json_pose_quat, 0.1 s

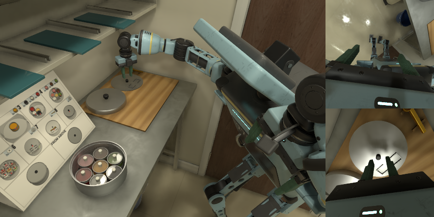R 449 -698 918, 0 0 -100, -96 -27 0, 34. L 309 218 1206, 0 -21 -98, -2 -98 21, 110. Base. Camera 619 430 1582, -26 -74 -63, -95 30 4
{"right": {"position": [0.449, -0.698, 0.918], "rotation": [0.002, 0.798, -0.603, 0.001], "gripper": 0.034}, "left": {"position": [0.309, 0.218, 1.206], "rotation": [0.106, 0.994, -0.009, 0.003], "gripper": 0.110}, "base": [0.000, 0.000, 0.000]}

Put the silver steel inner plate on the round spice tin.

{"right": {"position": [0.452, -0.698, 0.912]}, "left": {"position": [0.308, 0.218, 1.206]}}
